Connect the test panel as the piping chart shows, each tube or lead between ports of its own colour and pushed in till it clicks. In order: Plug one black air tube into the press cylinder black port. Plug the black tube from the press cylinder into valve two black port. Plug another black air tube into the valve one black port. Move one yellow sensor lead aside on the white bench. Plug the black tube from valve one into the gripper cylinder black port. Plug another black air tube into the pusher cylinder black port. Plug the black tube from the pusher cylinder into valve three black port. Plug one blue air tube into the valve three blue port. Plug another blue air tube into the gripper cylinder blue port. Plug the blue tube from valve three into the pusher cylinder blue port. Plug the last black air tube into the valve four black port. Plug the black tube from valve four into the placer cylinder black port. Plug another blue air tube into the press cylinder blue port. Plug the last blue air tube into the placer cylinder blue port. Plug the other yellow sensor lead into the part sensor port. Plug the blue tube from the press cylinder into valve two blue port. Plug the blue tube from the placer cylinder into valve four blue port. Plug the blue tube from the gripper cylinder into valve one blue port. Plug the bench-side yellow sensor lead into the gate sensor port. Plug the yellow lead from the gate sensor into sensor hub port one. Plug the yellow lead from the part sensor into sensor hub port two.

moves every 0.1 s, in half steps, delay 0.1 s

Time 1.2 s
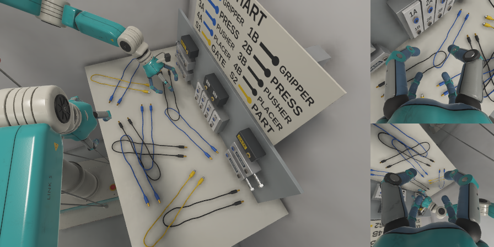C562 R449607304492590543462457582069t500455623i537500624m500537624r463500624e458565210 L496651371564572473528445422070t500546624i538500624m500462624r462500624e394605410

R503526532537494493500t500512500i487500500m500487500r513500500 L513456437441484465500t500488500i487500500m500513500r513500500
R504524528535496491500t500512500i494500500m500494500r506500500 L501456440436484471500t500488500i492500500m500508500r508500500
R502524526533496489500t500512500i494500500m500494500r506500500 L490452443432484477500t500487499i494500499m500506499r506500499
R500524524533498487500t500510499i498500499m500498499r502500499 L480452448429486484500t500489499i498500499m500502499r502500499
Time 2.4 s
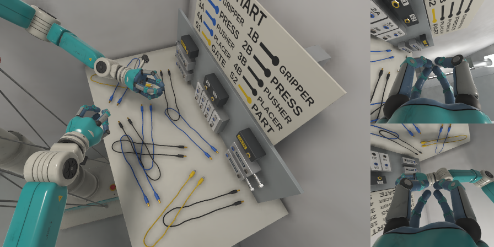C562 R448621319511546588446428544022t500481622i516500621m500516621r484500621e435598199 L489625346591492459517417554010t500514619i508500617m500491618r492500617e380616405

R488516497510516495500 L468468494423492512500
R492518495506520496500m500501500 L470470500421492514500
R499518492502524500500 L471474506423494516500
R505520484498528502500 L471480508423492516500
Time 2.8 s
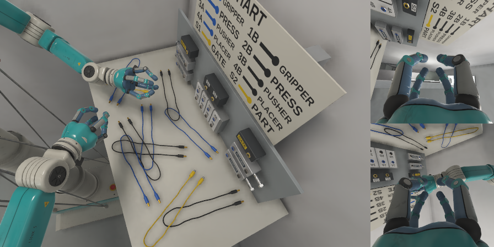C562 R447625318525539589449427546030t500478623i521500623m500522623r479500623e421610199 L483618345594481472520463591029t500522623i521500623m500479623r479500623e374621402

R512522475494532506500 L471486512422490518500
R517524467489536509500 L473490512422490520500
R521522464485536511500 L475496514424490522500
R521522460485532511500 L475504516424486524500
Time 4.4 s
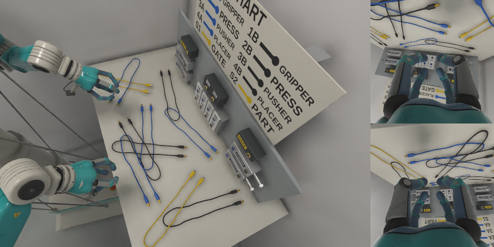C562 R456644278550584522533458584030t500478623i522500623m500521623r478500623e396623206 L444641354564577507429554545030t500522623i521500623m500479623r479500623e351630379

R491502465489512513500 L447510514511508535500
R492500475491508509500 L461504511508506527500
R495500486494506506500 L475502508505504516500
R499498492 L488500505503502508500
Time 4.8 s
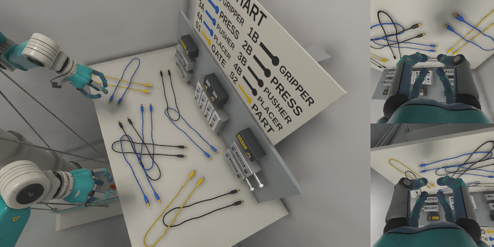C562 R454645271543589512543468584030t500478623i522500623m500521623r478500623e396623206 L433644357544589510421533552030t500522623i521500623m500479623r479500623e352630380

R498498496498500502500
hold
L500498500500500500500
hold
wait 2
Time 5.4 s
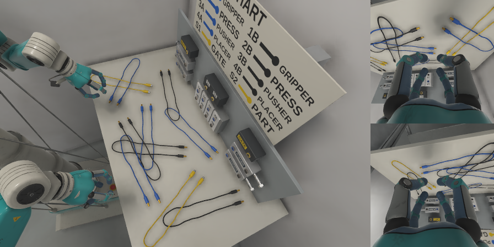C562 R454645270542590511544469584030t500478623i522500623m500521623r478500623e396623206 L432644357542590510421531553030t500522623i521500623m500479623r479500623e352630380

hold
R498496500 L498496500
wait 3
B501500495
B503500483
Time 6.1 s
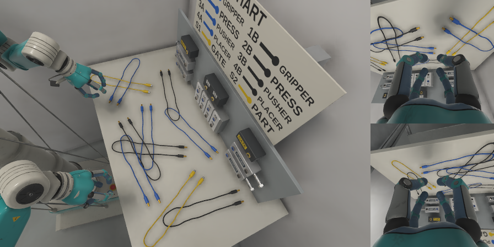C562 R454645270542590511544469584030t500478623i522500623m500521623r478500623e396623206 L432644357542590510421531553030t500522623i521500623m500479623r479500623e352630380

B507500465
L500498498 B510499449
R502498498500502500500 B511499438
L502498498 B512498431
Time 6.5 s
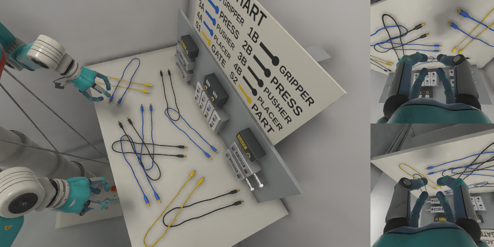C562 R453645263543590507551469580030t500478623i522500623m500521623r478500623e391623205 L439644352543590507426531559030t500522623i521500623m500479623r479500623e361630381

B513497431
R498498500 B513495439
B511494451
B508493466
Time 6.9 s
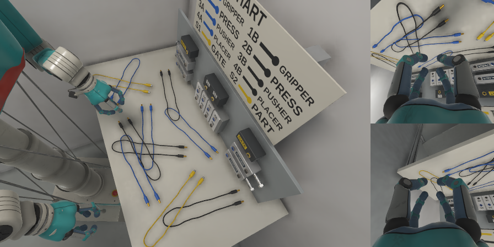C562 R448644247543590498567469568030t500478623i522500623m500521623r478500623e375623203 L452644337544590498439531573030t500522623i521500623m500479623r479500623e382630382

B504492484
R500496504 L496496504 B505491496
B515491498
B531491502
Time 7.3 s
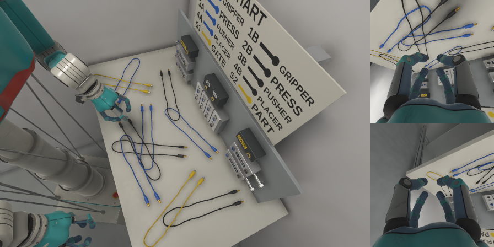C562 R447644242543590495571469563030t500478623i522500623m500521623r478500623e371623203 L457644332543590495445531577030t500522623i521500623m500479623r479500623e390630381

B544493515
B551495521
B552496522
R494498502500498500500 B546497522
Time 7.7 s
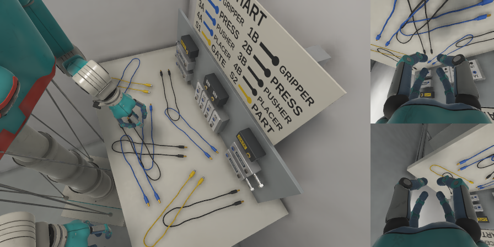C562 R461645237543590493574469560030t500478623i522500623m500521623r478500623e384623200 L475644326543590493447531579030t500522623i521500623m500479623r479500623e409630378

B534497522
R494496502 B519497523
B509497527
B506498527
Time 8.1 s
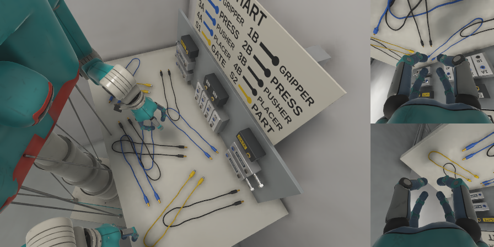C562 R476645237543590495572470563030t500478623i522500623m500521623r478500623e399623198 L488644325543590494445531578030t500522623i521500623m500479623r479500623e421630376

B506499536
L504500502 B507500550
B508499563
R500498500 B509500572
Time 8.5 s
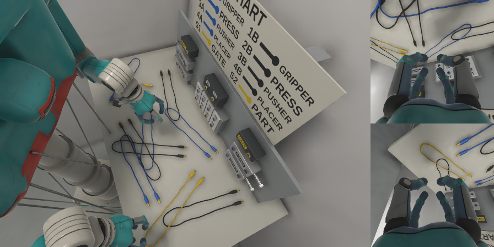C562 R481645242544590498567469568030t500478623i522500623m500521623r478500623e411623198 L486644331544590498440531574030t500522623i521500623m500479623r479500623e416630377

B510502576
B511503579
B510504580
B510505576
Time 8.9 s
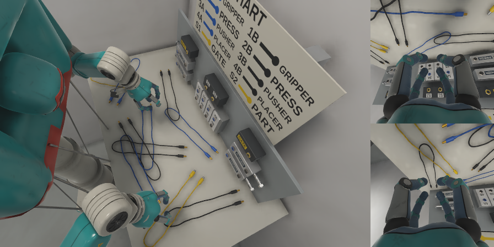C562 R497645260543590507551469581030t500478623i522500623m500521623r478500623e435623201 L482644348543590507425531559030t500522623i521500623m500479623r479500623e404630377

B510507565
B508509550
B506509538
B504510525
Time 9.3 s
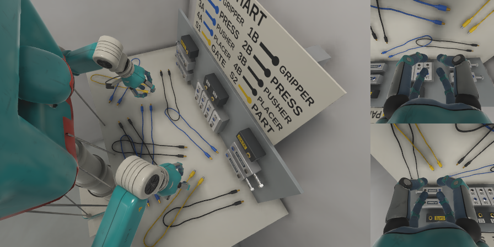C562 R508645279540590516533470589030t500478623i522500623m500521623r478500623e459623208 L475644362541590515415531543030t500522623i521500623m500479623r479500623e393630375

B502512508
R496496496 L500496498
R496496498
L498498498
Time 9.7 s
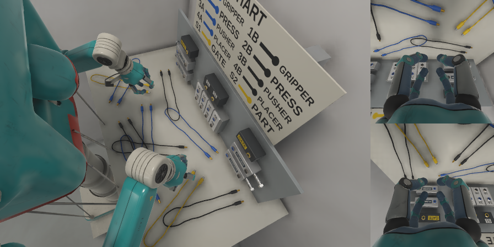C562 R510645283540590518529469591030t500478623i522500623m500521623r478500623e464623210 L474644365540590517413531539030t500522623i521500623m500479623r479500623e391630374

hold
hold
hold
L498492500 B500500500
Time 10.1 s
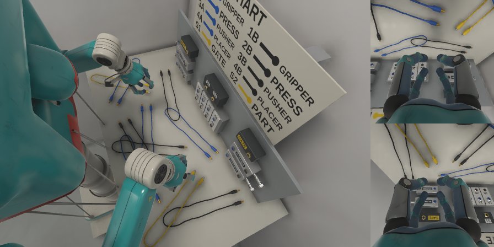C562 R510645283540590518529469591030t500478623i522500623m500521623r478500623e464623210 L474644365540590517413531539030t500522623i521500623m500479623r479500623e391630374

L500488502
L505484512498494502500
L510484525496484504500
L519496544492470503500
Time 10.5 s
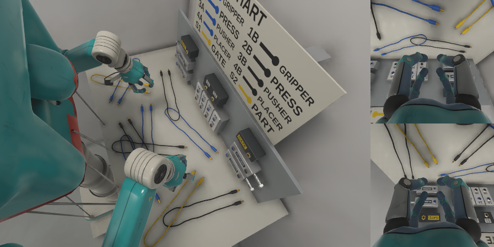C562 R510645283540590518529469591030t500478623i522500623m500521623r478500623e464623210 L474643365540590517413531538030t500522623i521500623m500479623r479500623e393630374

L525508560490460501500
L529520568488456501500
L528526572488454501500
L528530572490454501500
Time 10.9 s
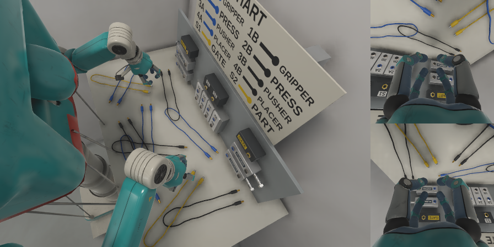C562 R510645283540590518529469591030t500478623i522500623m500521623r478500623e464623210 L479644378532592520405531510030t500522623i521500623m500479623r479500623e399629372

L528532572490454501500
L529532570490456499500
L529534570492456499500
L529536570492454499500
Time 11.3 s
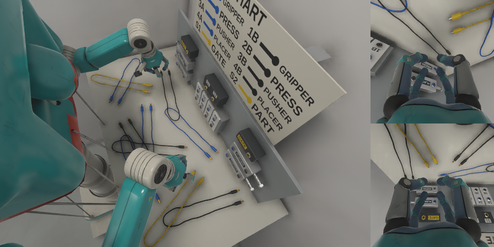C562 R510645283540590518529469591030t500478623i522500623m500521623r478500623e464623210 L485652394524595522408529475030t500522623i521500623m500479623r479500623e406628372

L527536568492454499500
L525538566492454501500
L523538564492454501500
L522538558492452501500
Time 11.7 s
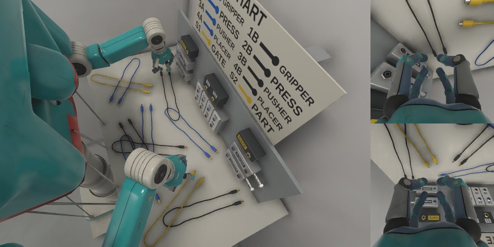C562 R510645283540590518529469591030t500478623i522500623m500521623r478500623e464623210 L491660409515596522421526444030t500522623i521500623m500479623r479500623e416625375

L520540550492454499500
L513536535494464500500
L506528521496474500500
L501518508
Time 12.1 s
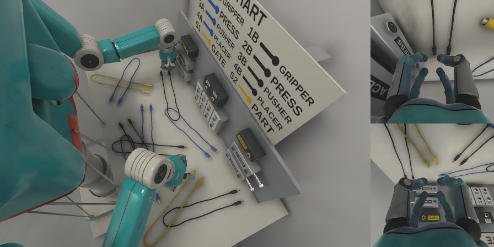C562 R510645283540590518529469591030t500478623i522500623m500521623r478500623e464623210 L496669419508598520444521420030t500522623i521500623m500479623r479500623e426620379

L500508502500496500500
L498502500
hold
hold
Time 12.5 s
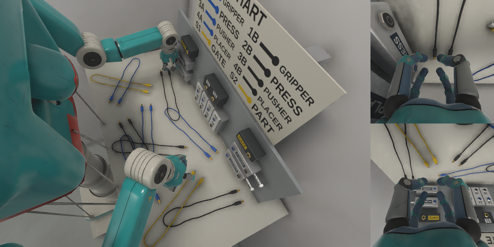C562 R510645283540590518529469591030t500478623i522500623m500521623r478500623e464623210 L496672420506598520449520417030t500522623i521500623m500479623r479500623e427619379

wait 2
L500512498
L500526498
L500538498
L500544498
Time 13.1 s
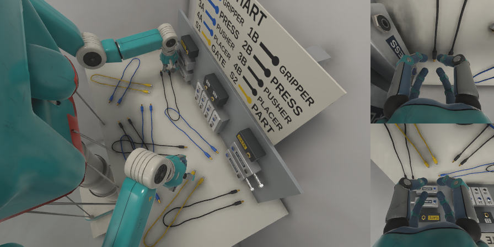C562 R510645283540590518529469591030t500478623i522500623m500521623r478500623e464623210 L496676420506598520449520417030t500522623i521500623m500479623r479500623e427619379

L498542498
L500534498
L500522500
L500510500
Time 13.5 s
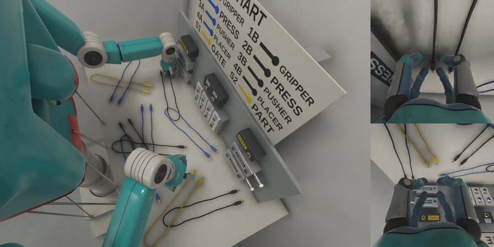C562 R510645283540590518529469591030t500478623i522500623m500521623r478500623e464623210 L496685420506598520449520417030t500522623i521500623m500479623r479500623e428619380

L500506500
Lt500502501
hold
Lt500503502
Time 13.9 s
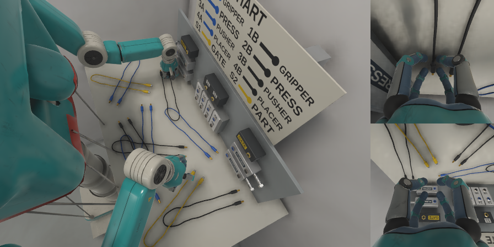C562 R510645282540590518529469591030t500478623i522500623m500521623r478500623e464623210 L496686420506598519449520417027t500520622i521500623m500479623r479500623e428618380

Lt500504502
Lm500499500
Lt500505502
hold
Lt500499502i495500500m500503501r505500500
L498502500t500497501i494500500m500504500r506500500
L498500502t500497501m500505500
L498500502t500495500i494500499m500506499r506500499
Li494500500m500505500r506500500
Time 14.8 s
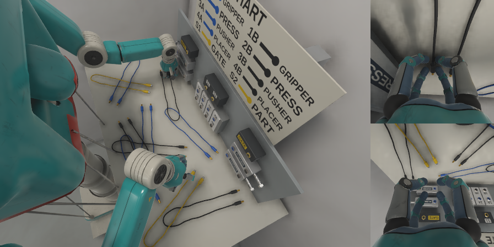C562 R510645282540590518529469591030t500478623i522500623m500521623r478500623e464623210 L496686419507598519449520417023t500517623i517500624m500481623r483500624e428619380

Lt500496500i495500500m500505500r506500500
Lt500496500i495500500m500499500r501500500
Lt500496500i494500499m500499499r500500499
Lt500495500i499500499
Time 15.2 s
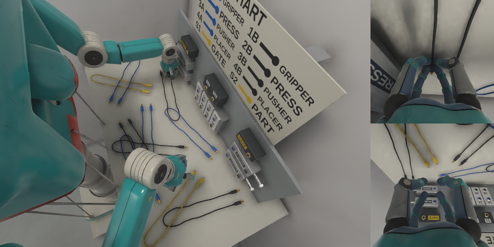C562 R510645283540590518529469591030t500478623i522500623m500521623r478500623e464623210 L496686420506598520449520417013t500512623i512500624m500485624r487500624e428619380

Lt500495497i490500495m500511496r512500495
Li489500494
Lt500495497m500511496
Lt500495497i489500494m500512494r513500494
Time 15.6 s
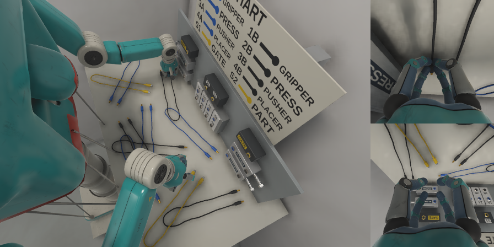C562 R510645283540590518529469591030t500478623i522500623m500521623r478500623e464623210 L496686420506598520449520417011t500510623i510500623m500485623r488500624e428619380

L500500500t500494497i488500494m500514494r514500493
Li487500493m500515493r515500492
Lt500493496i486500492m500516492r517500491
Lt500493496i486500492m500517491r518500490
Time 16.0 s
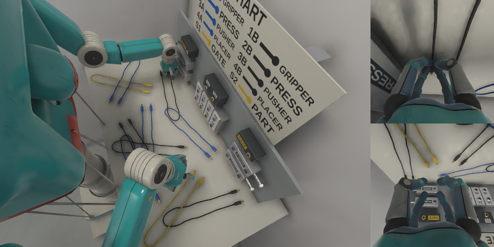C562 R510645283540590518529469591030t500478623i522500623m500521623r478500623e464623210 L496686420506598520449520417009t500508622i508500623m500486624r488500624e428619380

Lt500492496i485500491m500519490r520500489
Lt500491495i484500490m500520489r521500488
Li482500489m500521488r522500487
Lt500490493i481500487m500523486r523500485
Lt500489493i480500487r525500485
L498500500t500488492i479500485m500525484r526500483
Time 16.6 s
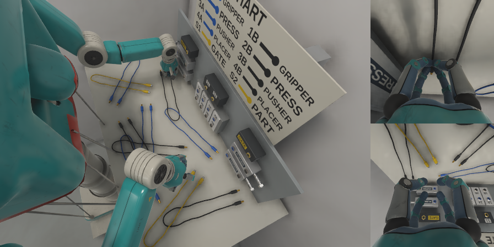C562 R510645283540590518529469591030t500478623i522500623m500521623r478500623e464623210 L496685420506598520449520417008t500507622i508500622m500486624r488500624e428619380

L498494500498502500500t500487492i478500484m500526483r527500482
L498484498498504500500
L498464496500514500500
L497450490500526502500
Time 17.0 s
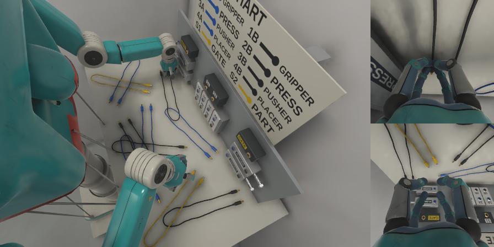C562 R510645283540590518529469591030t500478623i522500623m500521623r478500623e464623210 L496684420506598519447519417008t500507621i508500622m500486624r488500624e428619380

L495446484500538502500
L494446479500546502500
L494452475500550504500
L494460469500552504500
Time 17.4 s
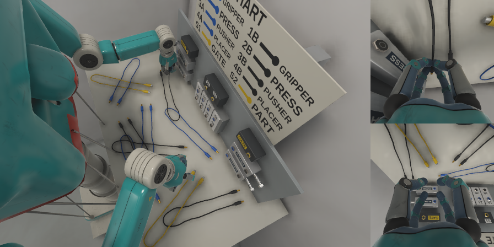C562 R510645283540590518529469591030t500478623i522500623m500521623r478500623e464623210 L495674416510598517428519434008t500507621i508500622m500486624r488500624e423621379

L495470465502552504500
L495476465502552504500
L497482466502552506500
L499488464502554506500
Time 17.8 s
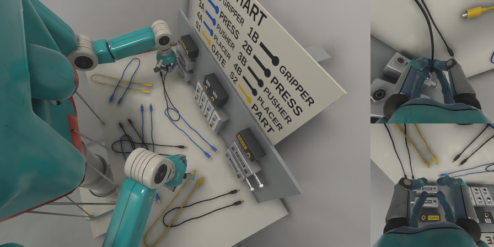C562 R510645283540590518529469591030t500478623i522500623m500521623r478500623e464623210 L495667410513598514409518462008t500507621i508500622m500486624r488500624e419623380

L499492462500554504500
L499498464500552504500
L502504468502550504500
L506508474502546504500
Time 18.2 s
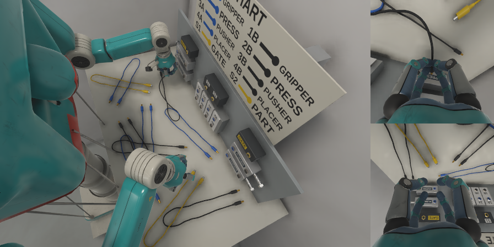C562 R510645283540590518529469591030t500478623i522500623m500521623r478500623e464623210 L494666401514599509401514506008t500507621i507500622m500486624r488500624e417623382

L511510485500534504500
L513512493500520502500
L508510499
L504504500500502500500
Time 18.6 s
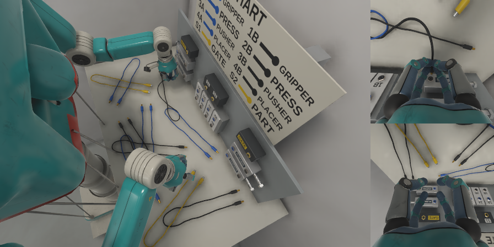C562 R510645283540590518529469591030t500478623i522500623m500521623r478500623e464623210 L496668398514599506406511531008t500507621i507500622m500486624r488500624e418622385

L502500502
hold
hold
hold
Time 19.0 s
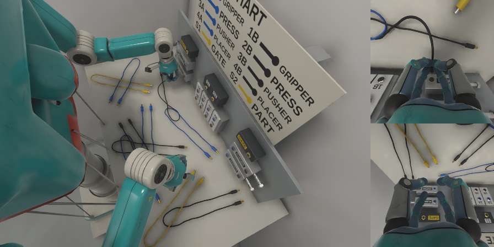C562 R510645283540590518529469591030t500478623i522500623m500521623r478500623e464623210 L497669398514599506406511532008t500507621i507500622m500486624r488500624e418622385

hold
L508498505
L517498509502502498500
L523498512
L523500512
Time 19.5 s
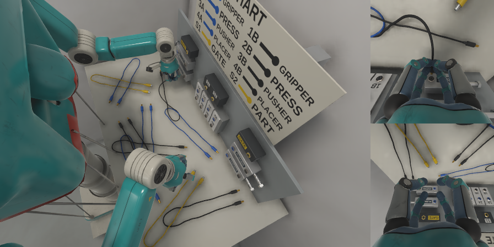C562 R510645283540590518529469591030t500478623i522500623m500521623r478500623e464623210 L499669399514599506406511533008t500507621i507500622m500486624r488500624e420621385

L521500512
L517502507
L512500505
L508498503
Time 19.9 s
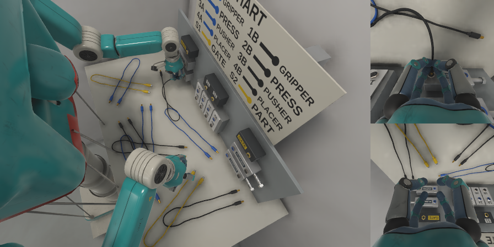C562 R510645283540590518529469591030t500478623i522500623m500521623r478500623e464623210 L504670401514599507406511533008t500507621i507500622m500486624r488500624e425619387

hold
hold
hold
L506496504
L512496505
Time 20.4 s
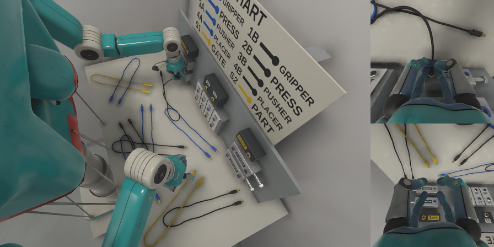C562 R510645283540590518529469591030t500478623i522500623m500521623r478500623e464623210 L505670401514599507406511533008t500507621i508500622m500486624r488500624e425618387

L515496507
L517496509
L519494510
L521494510
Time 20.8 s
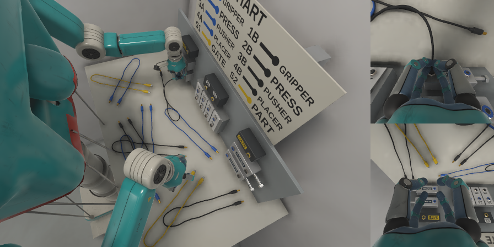C562 R509644282540590518529469591030t500478623i522500623m500521623r478500623e464623210 L506670402513599506406511533008t500507621i508500622m500486624r488500624e428617387

L519496510
hold
hold
hold
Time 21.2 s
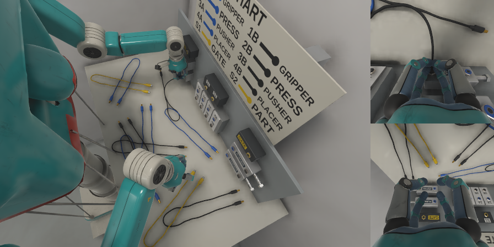C562 R509644282540590518529469591030t500478623i522500623m500521623r478500623e464623210 L507670402513599506406510533008t500507621i508500622m500486624r488500624e429616388

L502496502
L492496495
L490498495
hold
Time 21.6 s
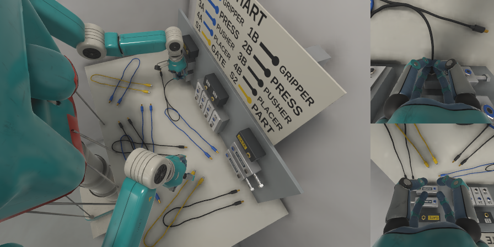C562 R510645283540590518529469591030t500478623i522500623m500521623r478500623e464623210 L507670402514599507406511533008t500507621i508500622m500486624r488500624e427617387

hold
hold
L494498498
L498498498t500494495i486500490m500519488r519500487
L496496498t500506499i501500497m500504495r504500495
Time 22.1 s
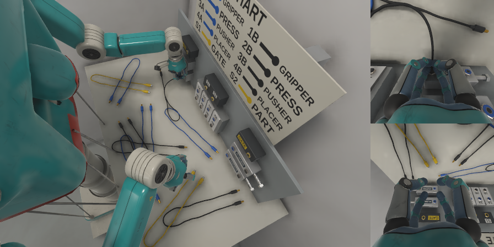C562 R510645283540590518529469591030t500478623i522500623m500521623r478500623e464623210 L507670402515599507406512533007t500507621i508500622m500486624r488500624e427617387

L494496498t500514502i513500501m500494499r492500499
L490494495t500515503i515500502m500492500r490500500
L488488495500498500500t500512502i514500502m500491501r489500500
L484472497500494500500t500504501i507500501m500495501r495500501
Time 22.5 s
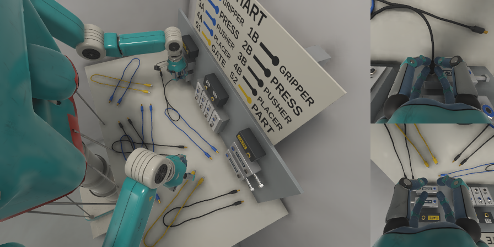C562 R510645283540590518529469591030t500478623i522500623m500521623r478500623e464623210 L506670402514599507406511533022t500518623i516500622m500483622r483500623e427618387

L480456500498486502500i502500500r499500500
L473444510496472506500t500499500
L466442521493458508500
L463454531494448506500
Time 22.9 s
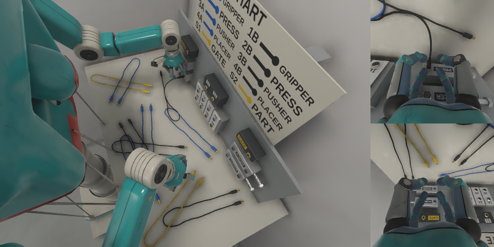C562 R510645283540590518529469591030t500478623i522500623m500521623r478500623e464623210 L502662403512599507403510522031t500522623i522500623m500478623r478500623e425619387

L461470537494444504500
L461486541496444504500
L463498543498444502500
L463514541498444500500
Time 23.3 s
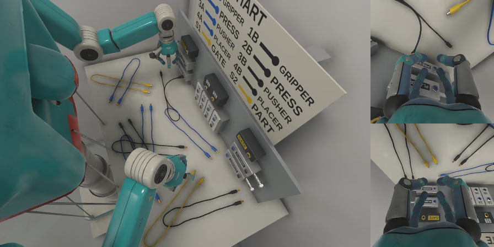C562 R510645283540590518529469591030t500478623i522500623m500521623r478500623e464623210 L494655410506600506402507482030t500522623i522500623m500478623r478500623e423619387

L465526539498446500500
L469542534498448502500
L476552526498452502500
L483554517498462502500
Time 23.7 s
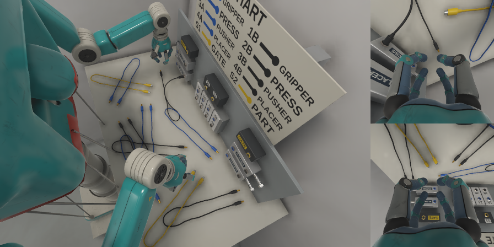C562 R510645283540590518529469591030t500478623i522500623m500521623r478500623e464623210 L486661419503600505417506444030t500522623i522500623m500478623r478500623e420621386

L489548509498472502500
L494532504500486502500
L498516500500496500500
hold
